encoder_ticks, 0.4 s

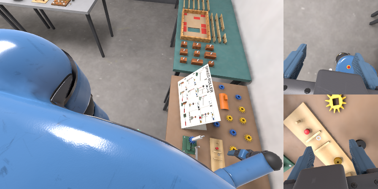R joints 40 3 90 2 -90 -34, 379 -461 901, 6 0 -100, -11 -99 0, 72. L joints 87 -10 128 24 -106 -58, 182 517 1056, 40 15 -91, 34 -94 0, 94. Torso joints 841. Base. Camera 84 33 1747, 39 23 -89, 51 -86 0
2508,2085,3068,2069,1020,1659,72,3039,1931,3509,2319,838,1391,94,841,0,0,2048

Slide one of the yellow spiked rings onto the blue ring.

2486,2205,2829,2074,1156,1704,72,3039,1932,3508,2319,838,1391,94,841,0,0,2048
